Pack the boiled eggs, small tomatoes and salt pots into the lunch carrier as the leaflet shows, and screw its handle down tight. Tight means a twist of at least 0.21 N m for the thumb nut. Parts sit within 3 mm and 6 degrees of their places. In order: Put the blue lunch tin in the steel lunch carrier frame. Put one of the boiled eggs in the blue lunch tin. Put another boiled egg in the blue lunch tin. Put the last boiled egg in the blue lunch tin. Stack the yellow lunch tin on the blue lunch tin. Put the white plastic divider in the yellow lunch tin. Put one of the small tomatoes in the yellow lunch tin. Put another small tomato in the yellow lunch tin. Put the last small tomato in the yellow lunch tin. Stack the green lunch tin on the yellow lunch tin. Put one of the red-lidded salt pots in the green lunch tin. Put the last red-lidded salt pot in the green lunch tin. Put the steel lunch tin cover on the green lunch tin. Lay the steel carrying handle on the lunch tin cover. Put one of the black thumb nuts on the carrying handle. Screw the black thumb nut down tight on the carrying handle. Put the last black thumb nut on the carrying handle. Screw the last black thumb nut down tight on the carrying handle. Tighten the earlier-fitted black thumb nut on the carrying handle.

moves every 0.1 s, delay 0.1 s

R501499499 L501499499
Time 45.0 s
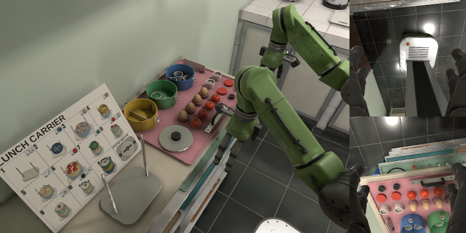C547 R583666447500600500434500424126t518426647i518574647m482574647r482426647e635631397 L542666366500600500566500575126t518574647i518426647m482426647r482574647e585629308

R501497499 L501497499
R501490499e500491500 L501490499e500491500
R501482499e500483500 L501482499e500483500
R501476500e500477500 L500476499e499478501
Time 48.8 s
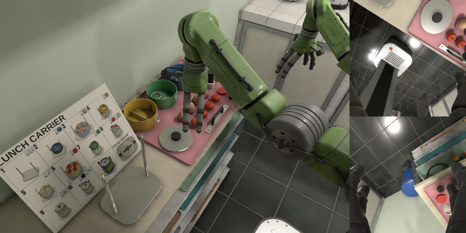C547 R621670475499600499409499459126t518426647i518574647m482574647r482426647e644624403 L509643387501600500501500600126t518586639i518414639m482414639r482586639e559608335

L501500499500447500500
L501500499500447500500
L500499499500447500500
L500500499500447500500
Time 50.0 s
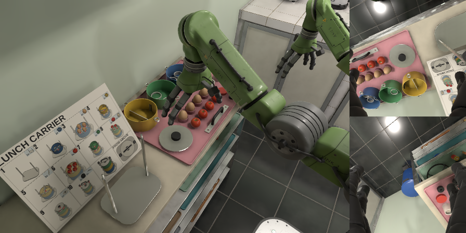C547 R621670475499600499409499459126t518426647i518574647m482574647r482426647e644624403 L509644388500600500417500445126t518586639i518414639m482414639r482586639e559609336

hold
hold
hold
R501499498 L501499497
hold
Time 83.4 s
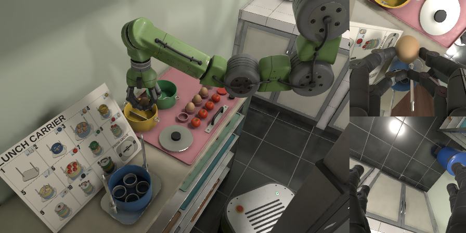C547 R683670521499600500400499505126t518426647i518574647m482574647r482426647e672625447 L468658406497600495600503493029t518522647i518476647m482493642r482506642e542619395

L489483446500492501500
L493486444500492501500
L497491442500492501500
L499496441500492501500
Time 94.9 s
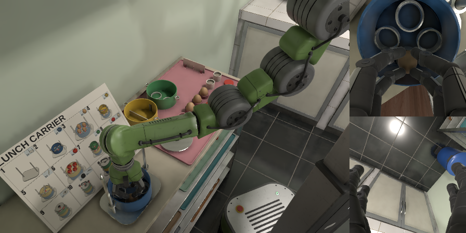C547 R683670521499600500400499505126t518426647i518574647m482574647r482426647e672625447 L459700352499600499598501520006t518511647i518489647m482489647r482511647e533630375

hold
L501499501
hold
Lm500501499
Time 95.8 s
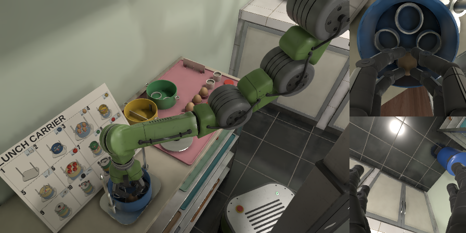C547 R683670521499600500400499505126t518426647i518574647m482574647r482426647e672625447 L459700352499600499598501520006t518511647i518489647m482489647r482511647e533630375

hold
L501499499
hold
L501498498
L501496497
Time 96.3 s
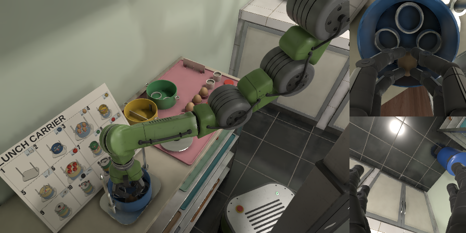C547 R683670521499600500400499505126t518426647i518574647m482574647r482426647e672625447 L459700352499600499598501520006t518511647i518489647m482489646r482511647e533630375

L501496495
L502497492
L502499490
L502499491
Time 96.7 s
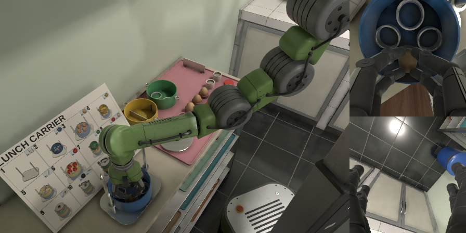C547 R683670521499600500400499505126t518426647i518574647m482574647r482426647e672625447 L459699350499600499598501520006t518511647i518489647m482489646r482511647e533630375

L501500494
hold
hold
hold
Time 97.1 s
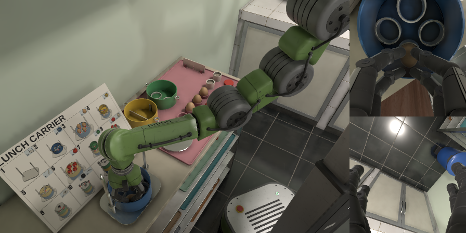C547 R683670521499600500400499505126t518426647i518574647m482574647r482426647e672625447 L459700348499600500598501520006t518511647i518489647m482489646r482511647e532630373

L503500500
L504502501
L503502501
L502501502
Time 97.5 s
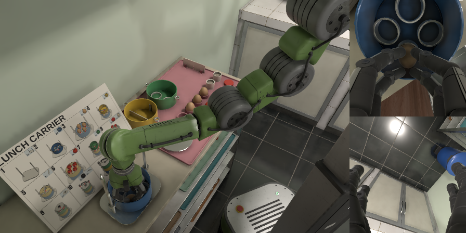C547 R683670521499600500400499505126t518426647i518574647m482574647r482426647e672625447 L460700348499600499598501520006t518511647i518489647m482489646r482511647e533630374

L501500502
L501500502
L500499502
L500499502
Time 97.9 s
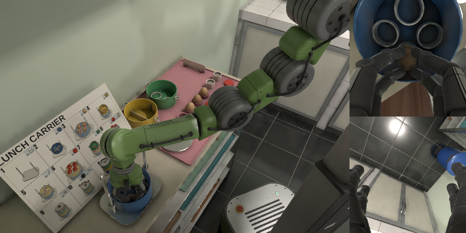C547 R683670521499600500400499505126t518426647i518574647m482574647r482426647e672625447 L460701349499600499598501520006t518511647i518489647m482489646r482511647e533630374

L500499502
L501499502
hold
hold
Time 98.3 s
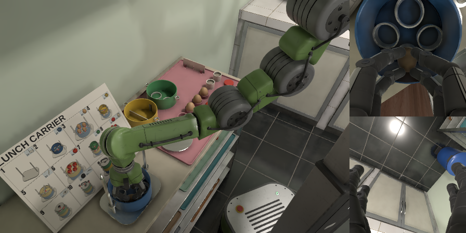C547 R683670521499600500400499505126t518426647i518574647m482574647r482426647e672625447 L460700350499600499598501520006t518511647i518489647m482489646r482511647e533630374

hold
L501499497
L501499495
L502501495
L502502497
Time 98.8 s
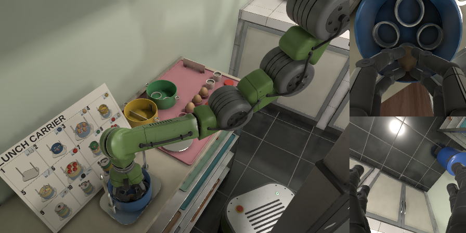C547 R683670521499600500400499505126t518426647i518574647m482574647r482426647e672625447 L460700349499600499598501520006t518511647i518489647m482489646r482511647e533630374

L501501500
hold
L500499502
L500499503
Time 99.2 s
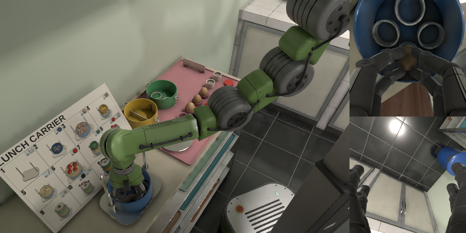C547 R683670521499600500400499505126t518426647i518574647m482574647r482426647e672625447 L460701349499600499598501520006t518511647i518489647m482489646r482511647e533630374

L500499503
L501499502
L501500502r500499499
L501500502
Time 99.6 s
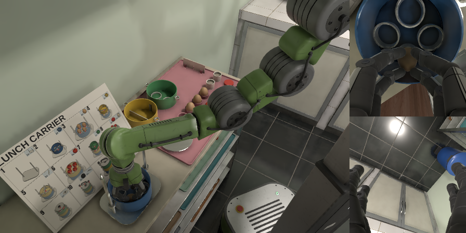C547 R683670521499600500400499505126t518426647i518574647m482574647r482426647e672625447 L460701350499600499598501520006t518511647i518489647m482489646r482512647e533630374

hold
L501500501m500501500
hold
hold
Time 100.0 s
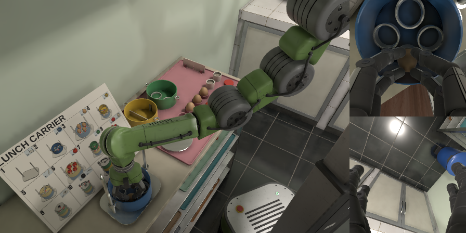C547 R683670521499600500400499505126t518426647i518574647m482574647r482426647e672625447 L460701350499600499598501520006t518511647i518489647m482488647r482512646e533631375

Lm500502500r500498500
L501499501
L501499502
L500499502
Lm500503499
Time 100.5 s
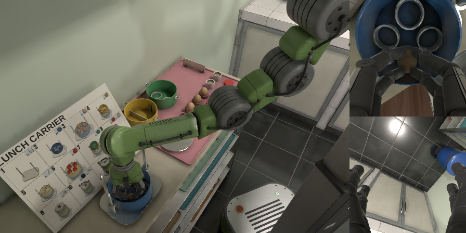C547 R683670521499600500400499505126t518426647i518574647m482574647r482426647e672625447 L460701351499600499598501520006t518511647i518489647m482488647r482511647e533631375

hold
L501500500
hold
Lr500497499
L501498500
L501496500501500500500t500502500i500497500m500500499r500500499
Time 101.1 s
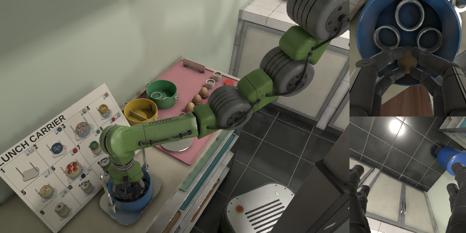C547 R683670521499600500400499505126t518426647i518574647m482574647r482426647e672625447 L459701351499600499598501520006t518511647i518489647m482489647r482512647e533631375

L501494501t500508500i500492500m500493499r500507500
L501495501t500513500i500486500m500486500r500515500
Lt500512500m500486501
L501498500r500509500
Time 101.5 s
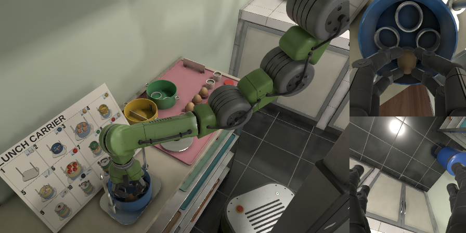C547 R683670521499600500400499505126t518426647i518574647m482574647r482426647e672625447 L459699352500600500598500520020t518518647i518483647m482484646r482516646e533630375

hold
Lm500498500
L501499499
hold
L501500499
L501504499
